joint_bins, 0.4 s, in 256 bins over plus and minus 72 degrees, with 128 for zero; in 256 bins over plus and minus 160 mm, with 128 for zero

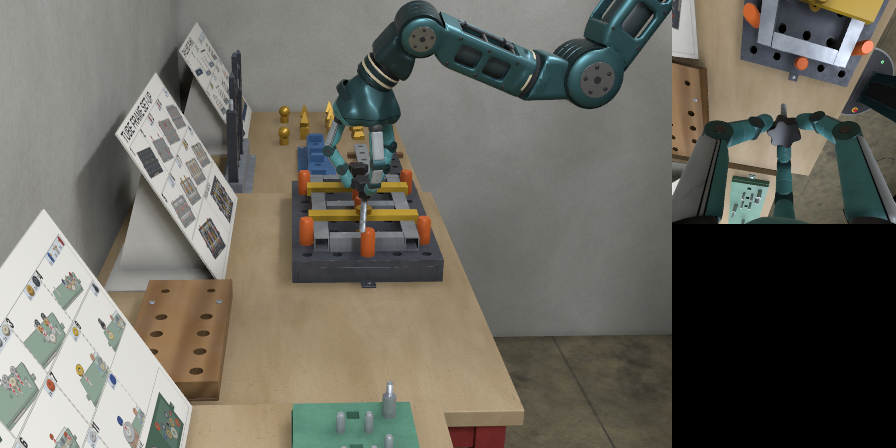R joints -7 26 87 -15 -75 -158, 580 36 158, 1 0 -100, -96 27 -1, 33, tips 0 -24 152, 21 12 152, -22 13 152. Torso joints 837. Base. Camera 678 1305 599, -4 -93 -37, -100 4 1

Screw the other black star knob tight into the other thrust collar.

140 127 132 128 126 127 31 128 128 128 128 128 128 128 128 128 128 128 128 128
